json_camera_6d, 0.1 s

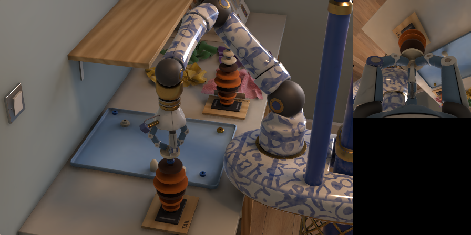R -18 94 1612, 1 85 53, -20 -52 83, 16, tips 0 -16 132, 14 8 132, -14 7 131. Base. Camera 1184, -1 -84 -54
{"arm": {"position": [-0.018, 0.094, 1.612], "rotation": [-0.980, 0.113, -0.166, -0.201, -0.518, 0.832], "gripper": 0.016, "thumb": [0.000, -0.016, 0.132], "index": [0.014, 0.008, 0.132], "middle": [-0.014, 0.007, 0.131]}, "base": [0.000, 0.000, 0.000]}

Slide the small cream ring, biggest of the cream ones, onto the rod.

{"arm": {"position": [-0.018, 0.097, 1.614], "rotation": [-0.980, 0.112, -0.167, -0.201, -0.517, 0.832], "gripper": 0.001, "thumb": [0.000, -0.012, 0.129], "index": [0.007, 0.003, 0.127], "middle": [-0.007, 0.004, 0.128]}, "base": [0.000, 0.000, 0.000]}
